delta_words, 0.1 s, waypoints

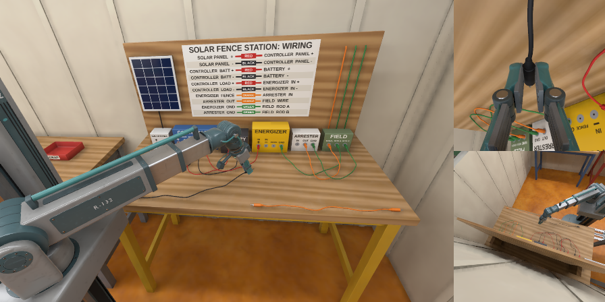R 59 588 754, 32 93 19, -53 0 85, 11. Base. Camera 673, -3 54 84, 100 5 0

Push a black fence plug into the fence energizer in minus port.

R right 50 away 80 ccw 20 close 11 B500500500
